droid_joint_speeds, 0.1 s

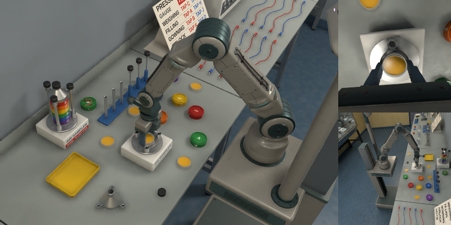R joints -30 37 -14 121 21 24 0, 466 136 91, 1 0 -100, 0 -100 0, 54. Torso joints 585. Base. Camera -51 996 1249, 32 -63 -71, -85 -52 8

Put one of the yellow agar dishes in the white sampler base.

[0.00, 0.01, 0.00, 0.00, 0.00, -0.01, 0.00, 0.39, 0.000, 0.000, 0.000, 0.00]
